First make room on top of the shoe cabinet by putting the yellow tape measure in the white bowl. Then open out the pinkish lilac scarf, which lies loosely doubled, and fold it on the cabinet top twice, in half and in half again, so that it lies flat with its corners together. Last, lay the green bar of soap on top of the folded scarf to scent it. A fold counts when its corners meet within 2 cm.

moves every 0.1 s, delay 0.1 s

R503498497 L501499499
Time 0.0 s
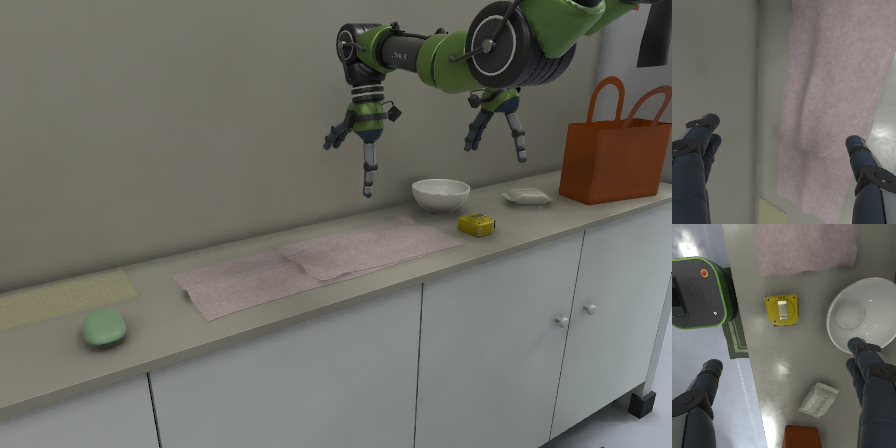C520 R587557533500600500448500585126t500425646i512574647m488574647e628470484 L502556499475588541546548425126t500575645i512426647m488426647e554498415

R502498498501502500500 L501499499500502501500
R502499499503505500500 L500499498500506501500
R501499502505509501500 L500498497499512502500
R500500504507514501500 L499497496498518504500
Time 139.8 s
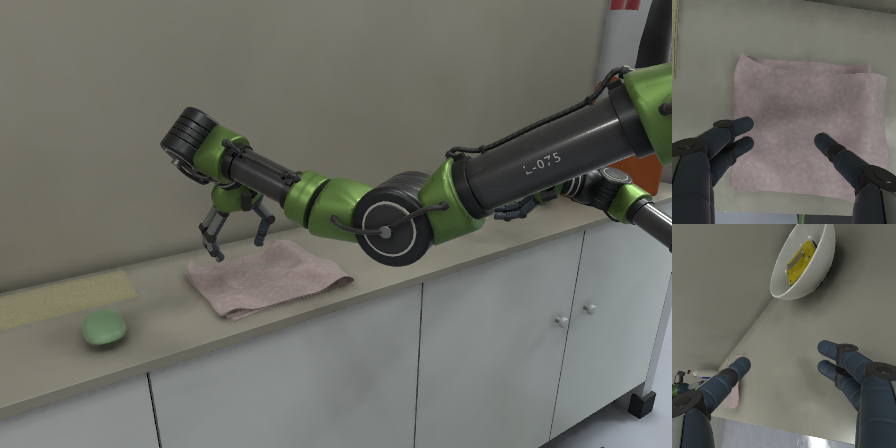C520 R585583523417542537554577533070t500456645i512543647m488543647e675591431 L449585462488596526585497552063t500541645i512460647m488461647e517549398

L482517487497500502500
L483517488497500502500
L485517489497500502500
L489517492
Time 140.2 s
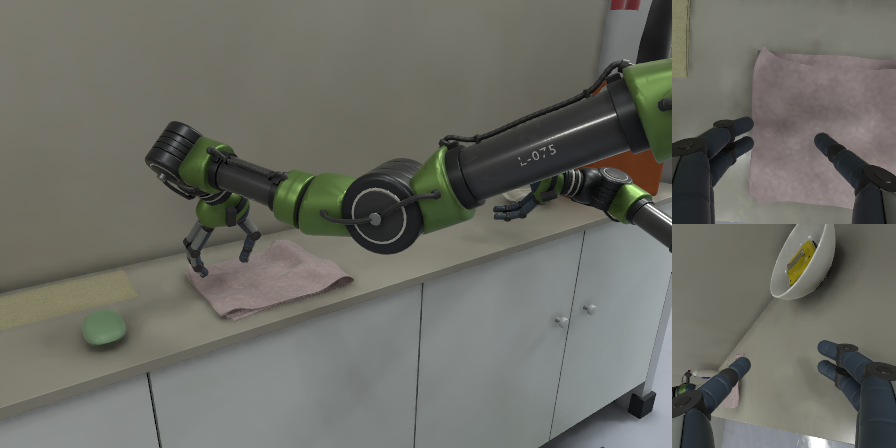C520 R585583523417542537554577533070t500456645i512543647m488543647e675591431 L443591458486596522585500552063t500541645i512460647m488461647e513544398

L494517495
L498517497
L501516498
L501513499
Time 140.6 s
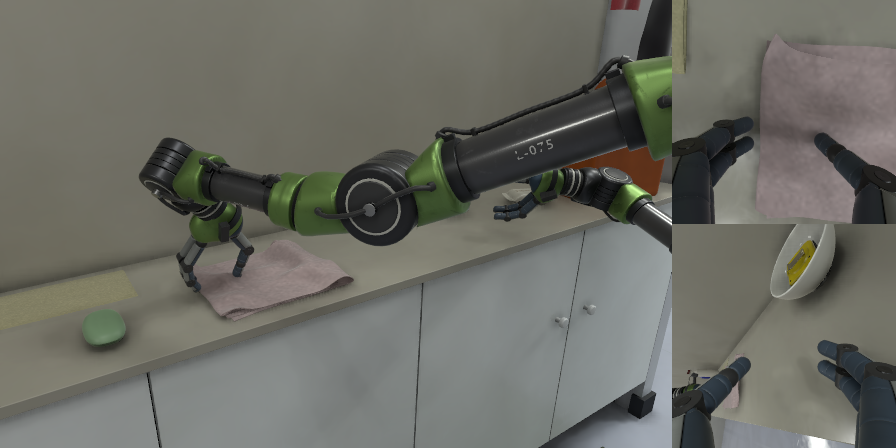C520 R585583523417542537554577533070t500456645i512543647m488543647e675591431 L440597456485597521585502552063t500541645i512460647m488461647e511541397

L502510500
L501505500
hold
hold
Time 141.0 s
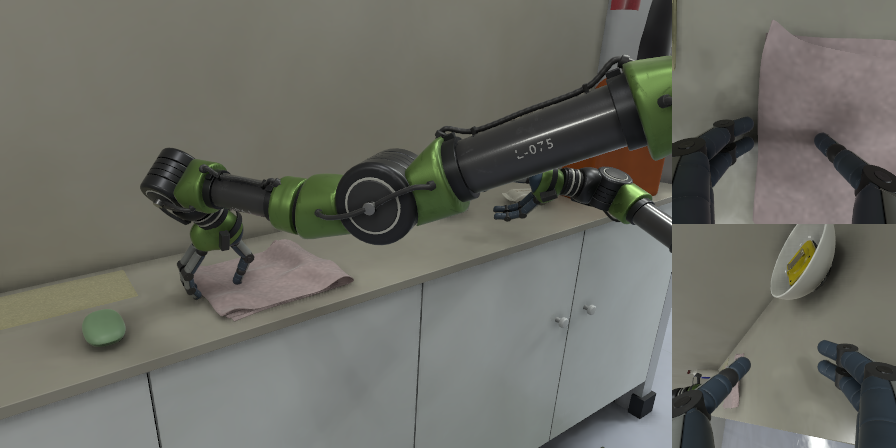C520 R585583523417542537554577533070t500456645i512543647m488543647e675591431 L440600456485597521585502552063t500541645i512460647m488461647e511541397

hold
L501501499
L500501498t500496500i500503500m500503500
L499501498t500490499i500507499m500507499
L498501497t500489499i500508499m500508499
Lt500484497i500512498m500512498
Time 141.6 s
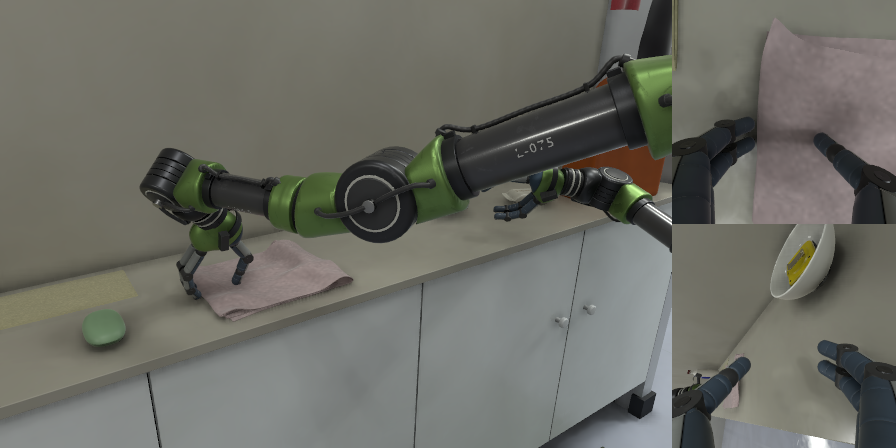C520 R585583523417542537554577533070t500456645i512543647m488543647e675591431 L440600456485597521585502552059t500538645i512463646m488463646e511540397

L499500497t500484497i500513498m500514498
L499500497t500486497i500512498m500514498
L499499497t500489498i500511499m500512499
L499499497m500510500
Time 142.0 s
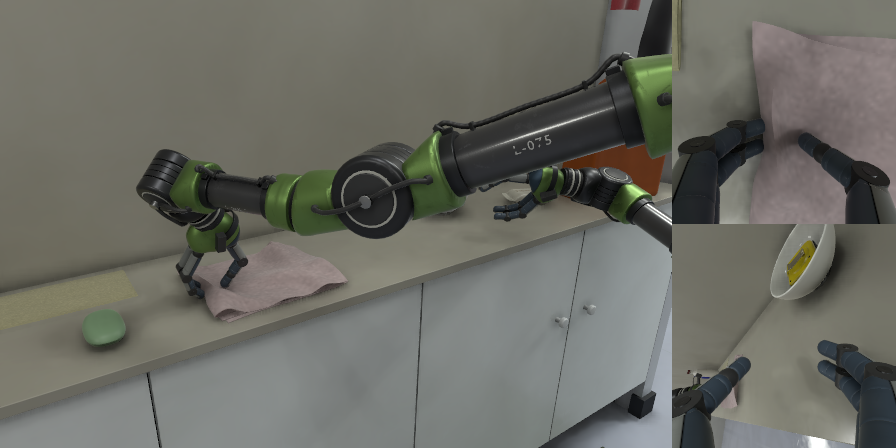C520 R585583523417542537554577533070t500456645i512543647m488543647e675591431 L438600456485597521585502552029t500521642i512476644m488475644e510539397

L499499498t500496500m500507500
L499499498t500502502i500500501m500502501
L499499498t500504503i500498502m500499501
L499499497
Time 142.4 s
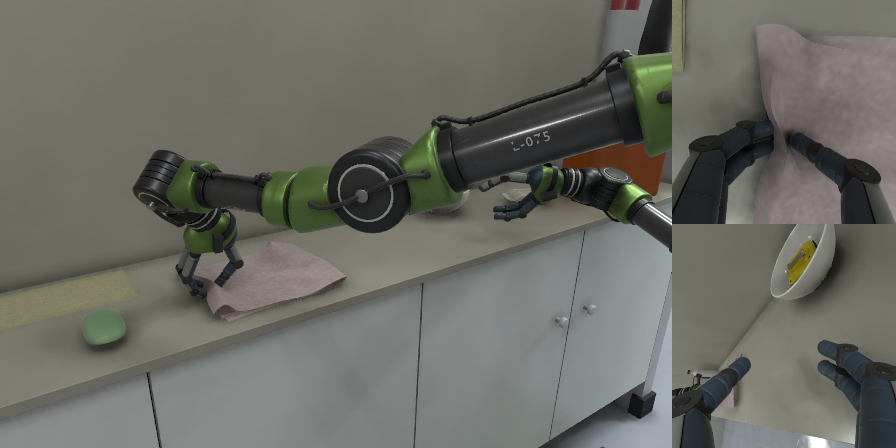C520 R585583523417542537554577533070t500456645i512543647m488543647e675591431 L438600455485597521585502552015t500516642i512483644m488483644e509537397

L498499497t500501501i500500501m500499501
L498499497t500497499i500504499m500502500
Lt500496499i500505499m500503500
L500500498t500504502i500499501m500497502
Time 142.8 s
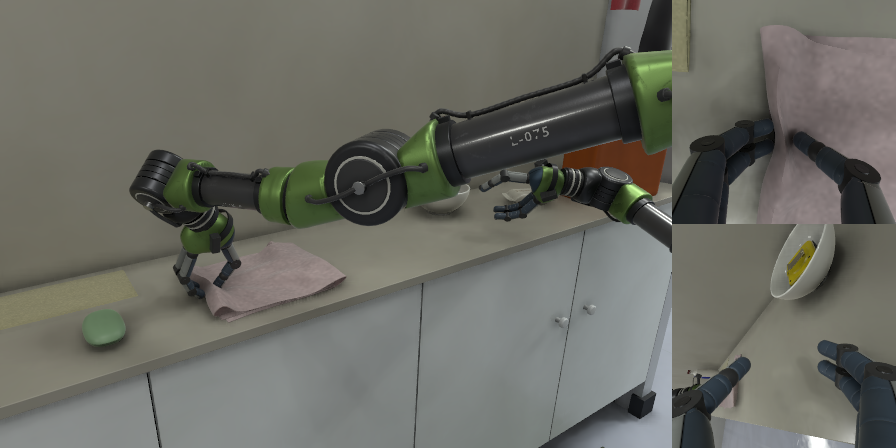C520 R585583523417542537554577533070t500456645i512543647m488543647e675591431 L436600454485597521585502552018t500518644i512481646m488483645e508534397

Lm500495502
Lm500493502
Lm500492503
L502500499t500503501i500499500
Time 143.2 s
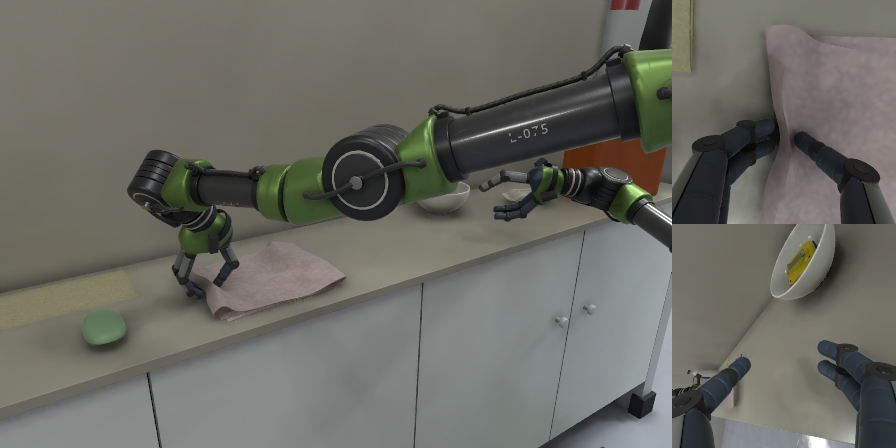C520 R585583523417542537554577533070t500456645i512543647m488543647e675591431 L436600454485597521585502552020t500519645i512481646m488483645e507533397

Lt500503501m500493502
Lt500503501
Lm500493502
hold
L501501499t500496500i500505500m500503501
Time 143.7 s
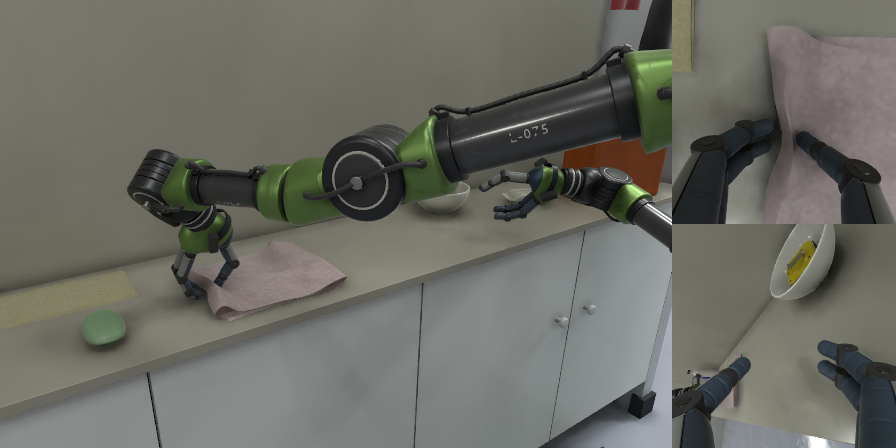C520 R585583523417542537554577533070t500456645i512543647m488543647e675591431 L436600454485597521585502552024t500521646i512480646m488480646e507533397

L500501498t500495500m500504500
L499501498t500495500m500505500
L499501497t500495500i500505500m500505500
L499500497t500495500i500505500m500505500
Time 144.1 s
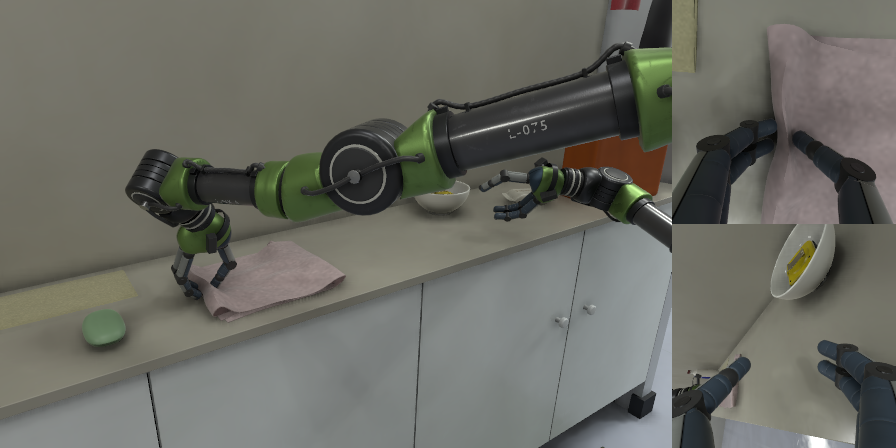C520 R585583523417542537554577533070t500456645i512543647m488543647e675591431 L435600454485597521585502552016t500517646i512485646m488484646e506532397

Lt500495500m500504500
L500499497t500495500i500505500m500504500
L500499497t500494500i500505500m500505500
L499498497t500498499i500506500
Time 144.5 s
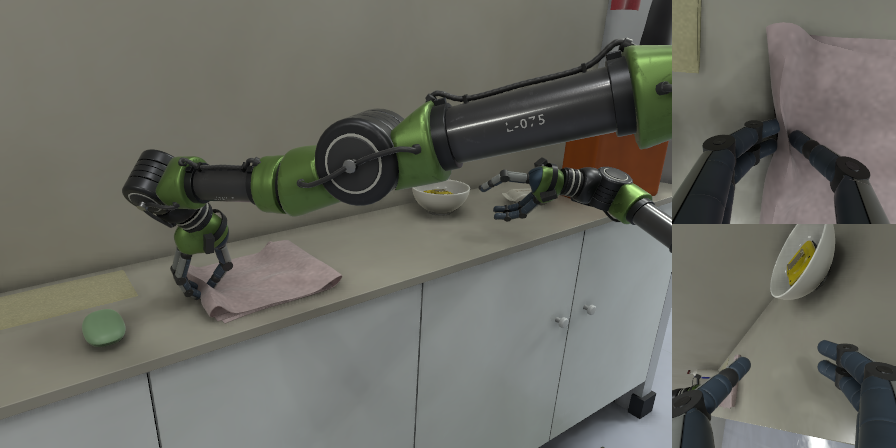C520 R585583523417542537554577533070t500456645i512543647m488543647e675591431 L434600453485597521585502552009t500514646i512489647m488487647e505529397

Li500506499m500505500
Li500507499m500506500
Li500507499m500506499
Lm500507499
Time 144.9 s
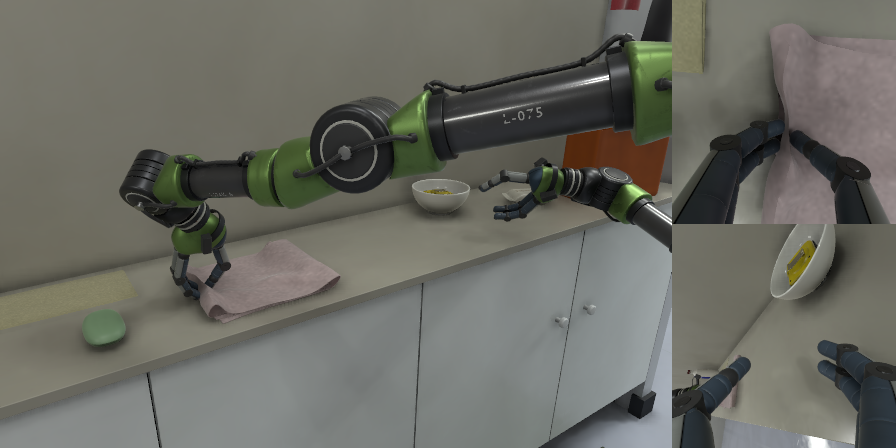C520 R585583523417542537554577533070t500456645i512543647m488543647e675591431 L434600453485597521585502552006t500515646i512493647m488490647e504525397

Lt500498499i500506499m500507499
Lm500507499
Lm500508499
Lt500495498i500504498m500505498
Lt500488496i500509496m500509496
Lt500482492i500513493m500513493
Lt500481492i500514493m500514493
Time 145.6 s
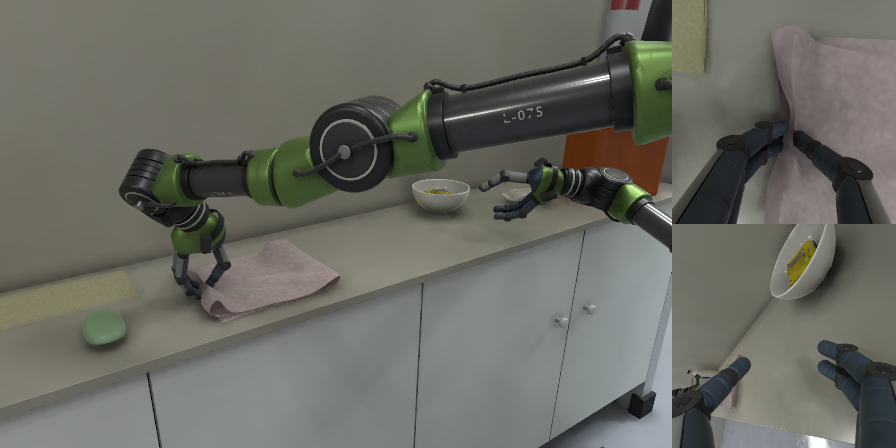C520 R585583523417542537554577533070t500456645i512543647m488543647e675591431 L433600452485597521585502552003t500516646i512497647m488494648e504525397

Lt500482492
hold
Lt500485494i500511495m500512495
Lt500490496i500507497m500508497
L503498500t500492497i500506497m500506497
L503495500502500500500
L504491500504500500500
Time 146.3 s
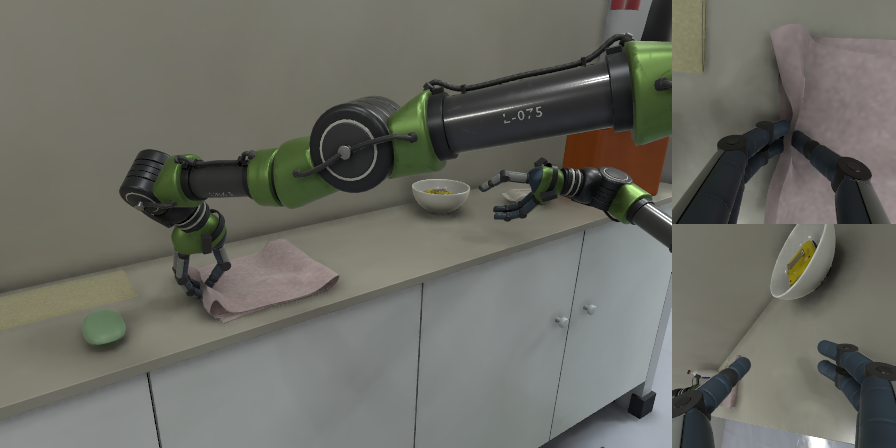C520 R585583523417542537554577533070t500456645i512543647m488543647e675591431 L434600453485597521585502552001t500514646i512498647m488495647e504525397

L506485500507500499500
L508480500508500498500t500491496m500507497
L510476501508500497500t500490496i500508496m500507497
L510475502507500497500t500488495i500510496m500508497
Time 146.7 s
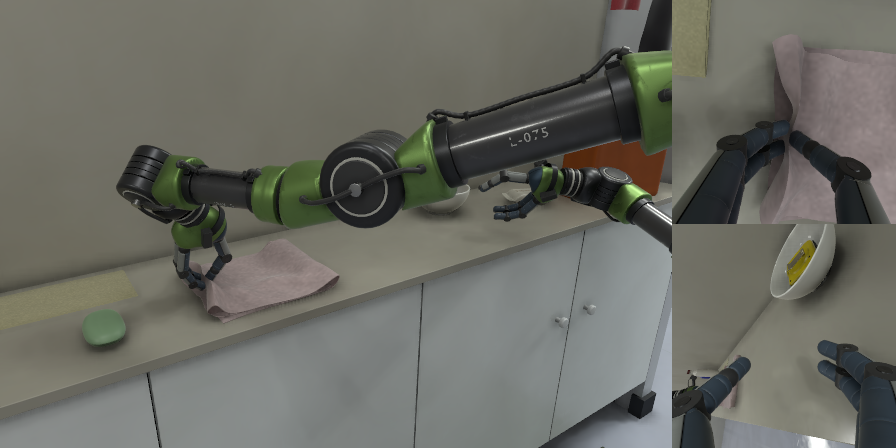C520 R585583523417542537554577533070t500456645i512543647m488543647e675591431 L435595453486595528585497552000t500513645i512498647m488497646e507535395

L509479503t500487494i500511495m500509496
L507485502503500498500t500490496i500508496m500505497
Lt500492497i500507497m500503498
L503495500
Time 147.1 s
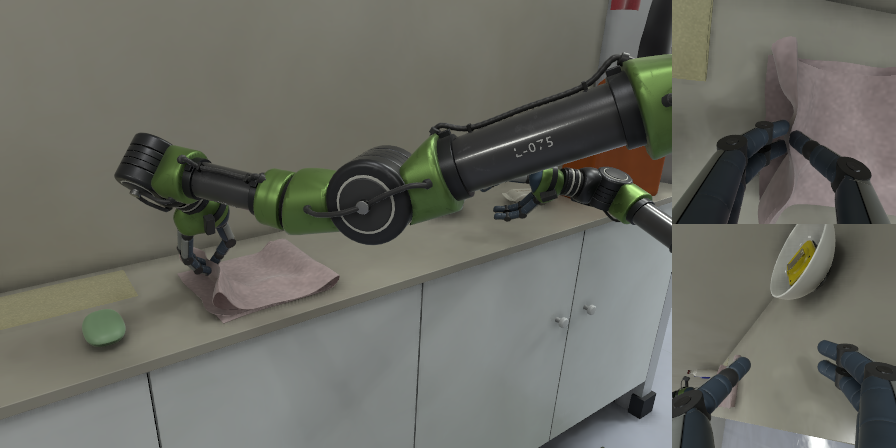C520 R585583523417542537554577533070t500456645i512543647m488543647e675591431 L437589454489594533585492552000t500513645i512498647m488498645e508539393

Lm500504499
hold
hold
hold
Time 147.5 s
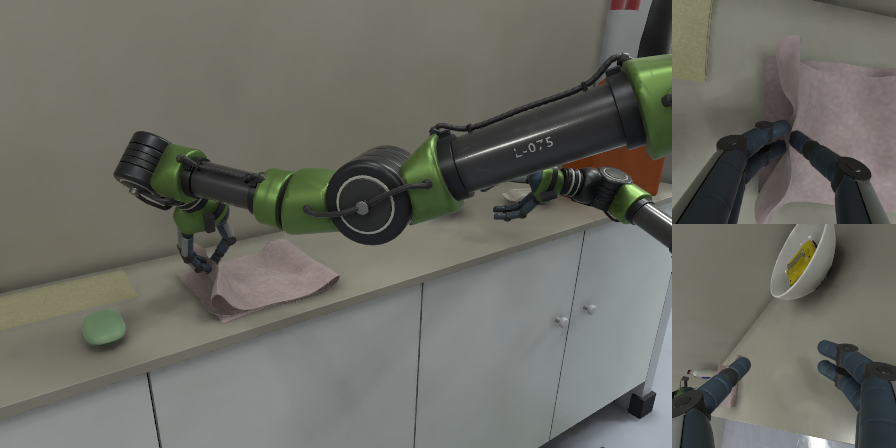C520 R585583523417542537554577533070t500456645i512543647m488543647e675591431 L437588454490594533585491552000t500513645i512497647m488497646e508539393

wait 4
L504495502
L508490504
L513482508500500499500
L518475510
L522470513
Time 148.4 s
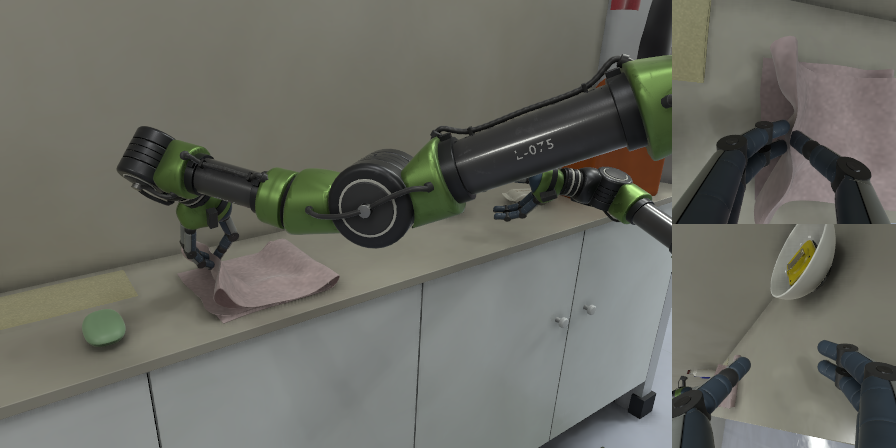C520 R585583523417542537554577533070t500456645i512543647m488543647e675591431 L439586456490594533585491552000t500513645i512497647m488497646e509541394

L526469514500500499500
L529469517501500499500
L532470518503500500500
L535473520503500501500
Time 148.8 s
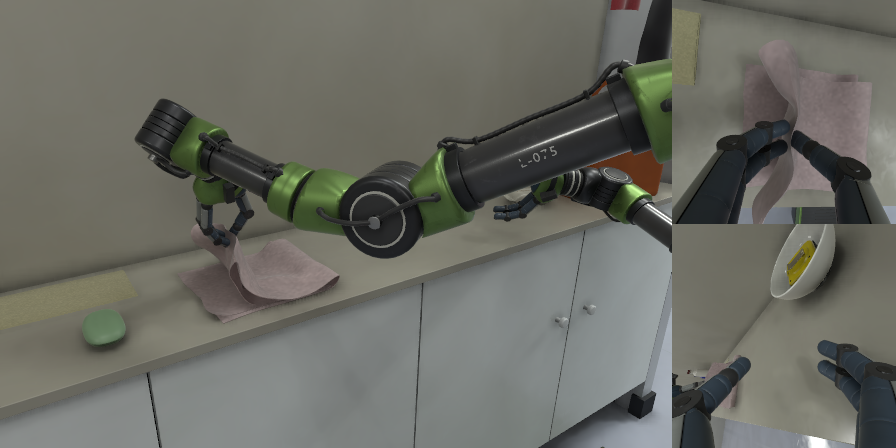C520 R585583523417542537554577533070t500456645i512543647m488543647e675591431 L446577460491594533585490552000t500513645i512497647m488497646e513545396

L537476521503500502500
L537480521t500490496i500509496m500506497
L536484521t500491497i500508497m500504498
L530489517501500500500t500492497i500507497
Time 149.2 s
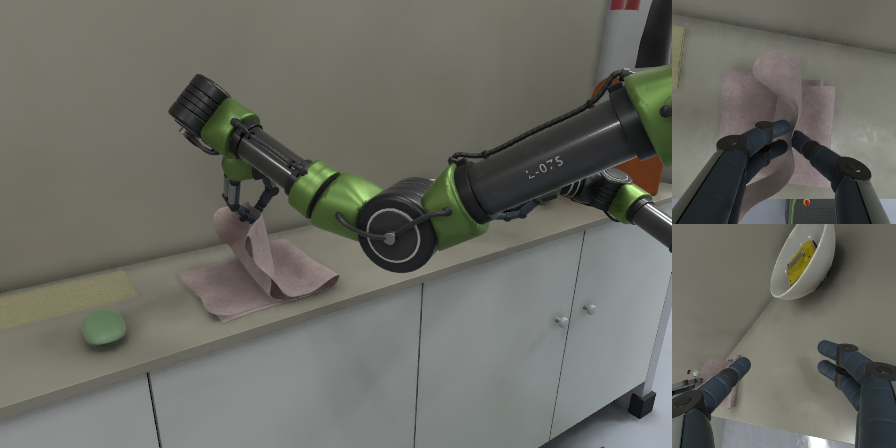C520 R585583523417542537554577533070t500456645i512543647m488543647e675591431 L457569467489593536585490552000t500513645i512497647m488497646e519551398

L523493513
L514496507
hold
hold
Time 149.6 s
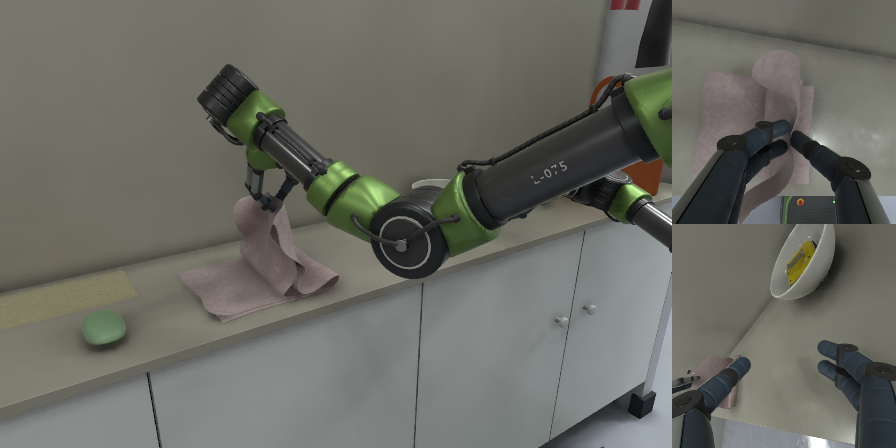C520 R585583523417542537554577533070t500456645i512543647m488543647e675591431 L466566472489592537585490552000t500513645i512497647m488498646e523554401

hold
hold
hold
hold
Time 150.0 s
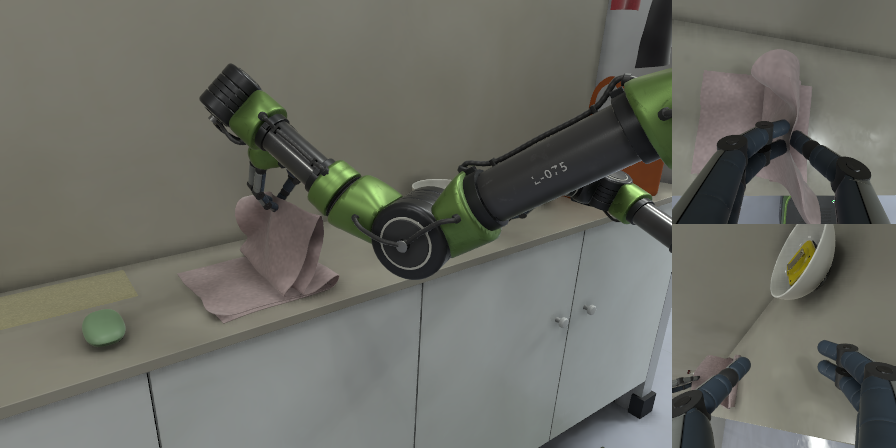C520 R585583523417542537554577533070t500456645i512543647m488543647e675591431 L466566472489592537585490552000t500513645i512497647m488498646e523555401

hold
hold
hold
hold
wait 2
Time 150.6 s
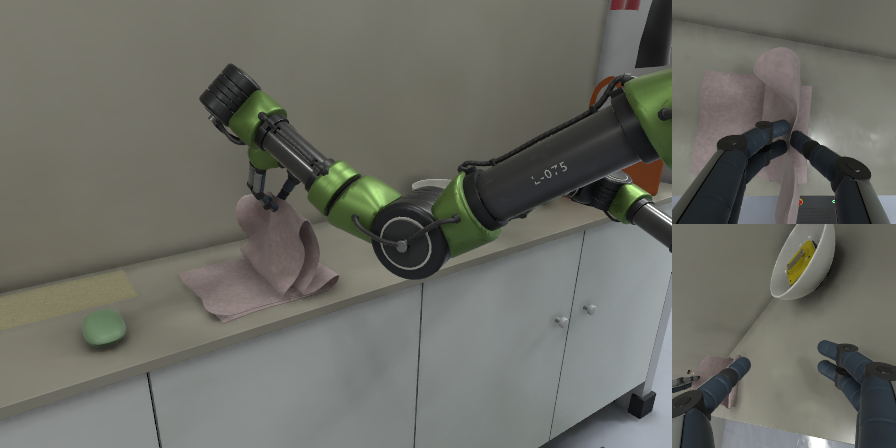C520 R585583523417542537554577533070t500456645i512543647m488543647e675591431 L466566472489592537585489552000t500513645i512497647m488498646e523555401

hold
hold
hold
hold
hold
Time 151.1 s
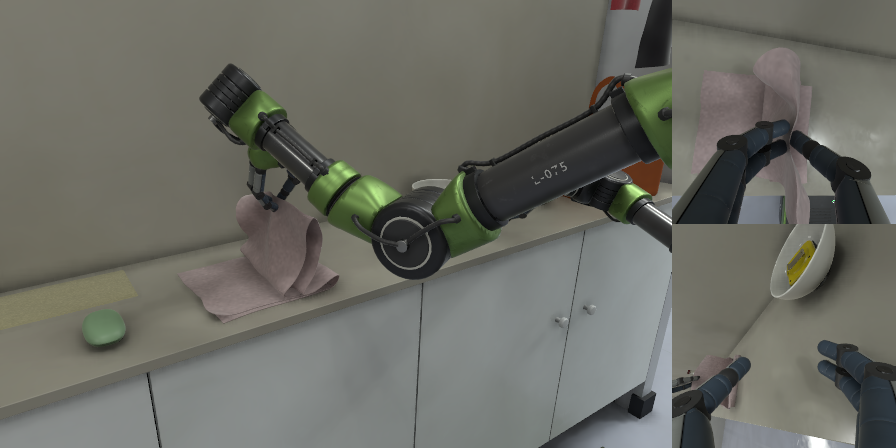C520 R585583523417542537554577533070t500456645i512543647m488543647e675591431 L466566472489592537585489552000t500513645i512497647m488498646e523555401

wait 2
L505493502501500501500
L510486505502500501500
L518475510504499502500
L526467513505499503500
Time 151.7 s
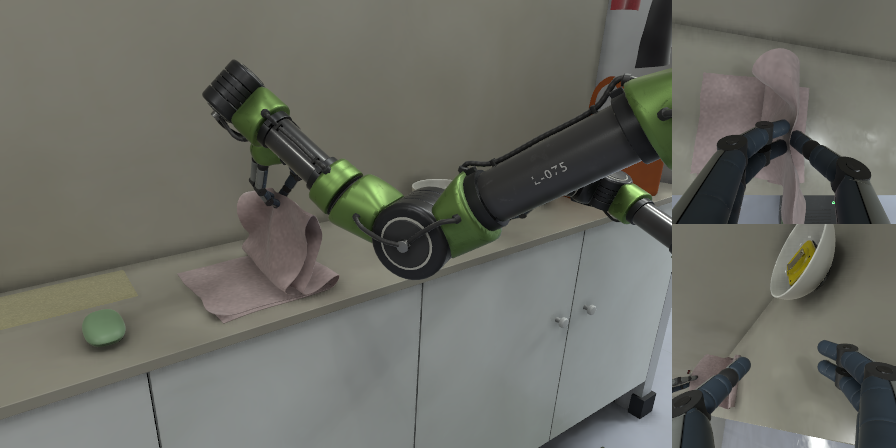C520 R585583523417542537554577533070t500456645i512543647m488543647e675591431 L467564473488592538585490552000t500513645i512497647m488498646e523555401

L532464517506499503500
L537466520505500503500
L541474524502500501500
L544483527499500500500
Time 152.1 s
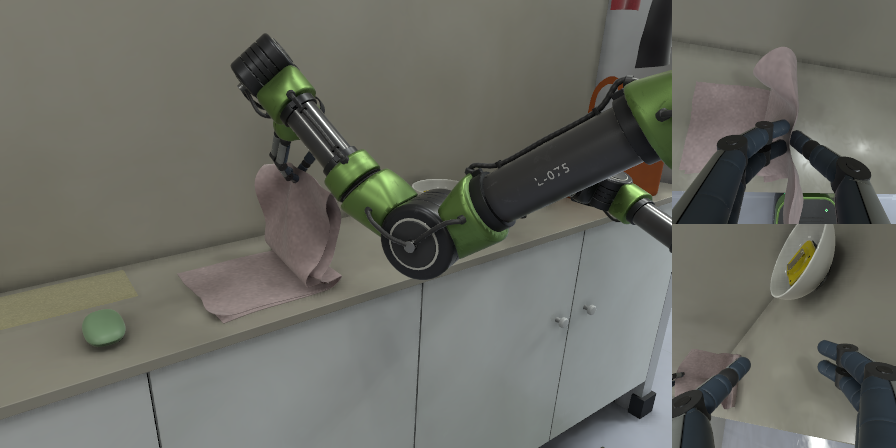C520 R585583523417542537554577533070t500456645i512543647m488543647e675591431 L477553479485589543585489552000t500513645i512497647m488498646e526556404

L545494528497501498500
L544505527495501497500
L540517524494501496500
L534528520493501495500
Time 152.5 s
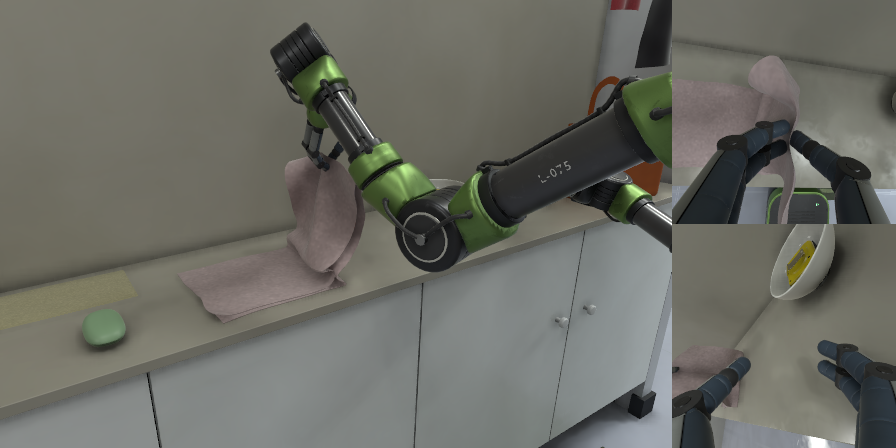C520 R585584523417542537554578533070t500456645i512543647m488543647e675591431 L492551488487591540585490552000t500513645i512497647m488498646e532557410

L521536512494501495500
L506539503
L489537492498501498500
L474531482499500499500
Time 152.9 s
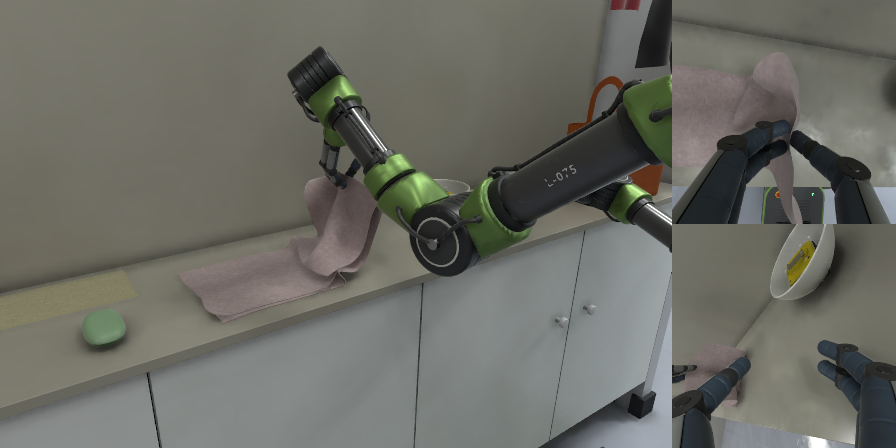C520 R585584523417542537554578533070t500456645i512543647m488543647e675591431 L498563492491594534585489552000t500513645i512497647m488498646e537560412

L463521475500500499500
L457512471501500499500
L454505470501500498500
L453502470
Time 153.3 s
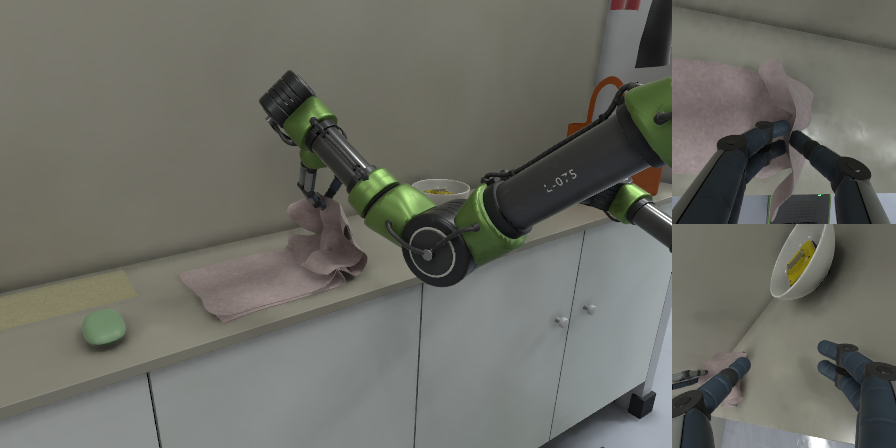C520 R585583523417542537554578533070t500456645i512543647m488543647e675591431 L486570484493594534585488551000t500513645i512497647m488498646e534561407

L454503470501500499500
L456506471501500499500
L458510472501500499500
L460514474501500498500
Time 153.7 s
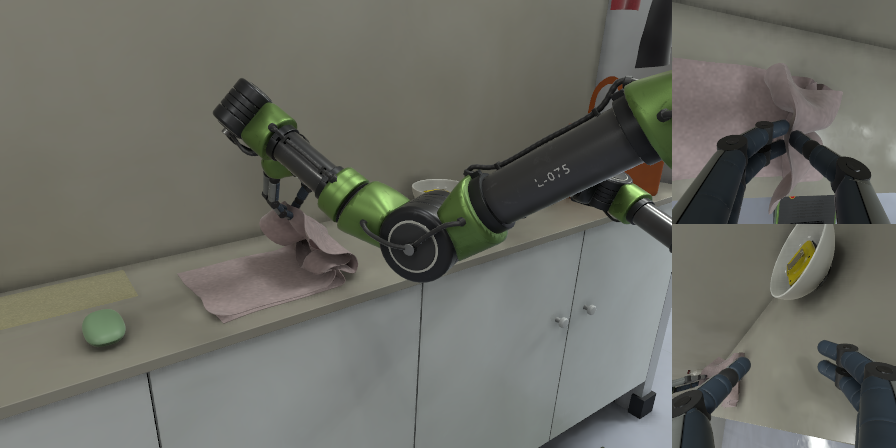C520 R585583523417542537554577533070t500456645i512543647m488543647e675591431 L471572475495594535585486551000t500513645i512497647m488498646e526557402

L462515475
L465516476501499499500
L471513480
L479509485
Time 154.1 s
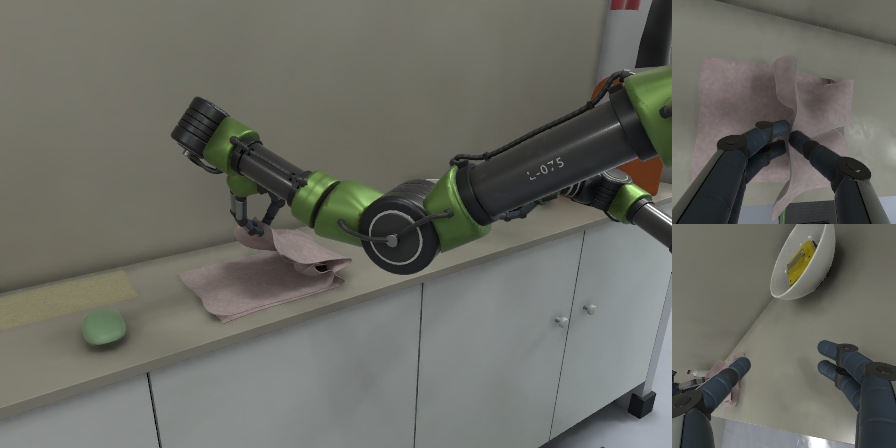C520 R585583523417542537554577533070t500456645i512543647m488543647e675591431 L458577467497593536584483551000t500513645i512497647m488498646e519552398

L488504491500500500500
hold
hold
hold
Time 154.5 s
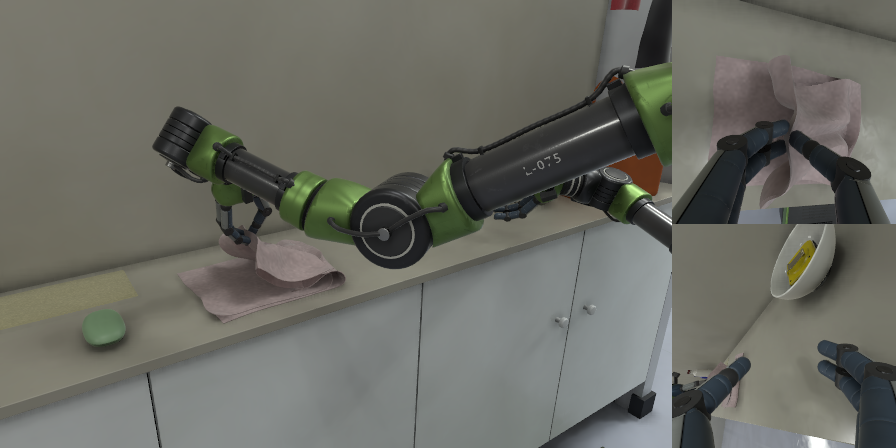C520 R585583523417542537554577533070t500456645i512543647m488543647e675591431 L453579464497593536584483551000t500513645i512497647m488498646e516549397

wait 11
L500497499502501501500
L499495498504502502500
L497491497508504504500
L495487496511505506500
